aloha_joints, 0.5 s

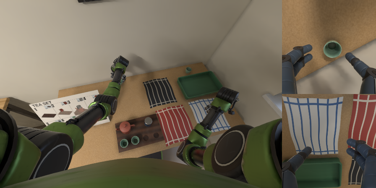R joints 35 -1 120 -23 -86 -148, 392 -491 943, 0 0 -100, -31 95 0, 77, tips 0 -48 145, 12 47 147, -12 47 147. L joints -7 35 55 -38 -80 -103, 691 211 858, -1 0 -100, 40 92 -1, 73, tips 0 45 145, 12 -45 147, -12 -45 147. Torso joints 667. Base. Camera 100 1 1655, 48 1 -88, 2 -100 0
[-0.125, 0.606, 0.963, -0.671, -1.393, -1.797, 0.58, 0.000, 0.045, 0.145, 0.012, -0.045, 0.147, -0.012, -0.045, 0.147, 0.615, -0.010, 2.089, -0.395, -1.493, -2.586, 0.61, 0.000, -0.048, 0.145, 0.012, 0.047, 0.147, -0.012, 0.047, 0.147, 0.667, 0.000, 0.000, 0.000]

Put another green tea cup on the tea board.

[-0.115, 0.732, 0.556, -0.733, -1.172, -1.597, 0.58, 0.000, 0.046, 0.145, 0.012, -0.045, 0.147, -0.012, -0.045, 0.147, 0.615, -0.010, 2.090, -0.395, -1.493, -2.586, 0.61, 0.000, -0.048, 0.145, 0.012, 0.047, 0.147, -0.012, 0.047, 0.147, 0.667, 0.000, 0.000, 0.000]
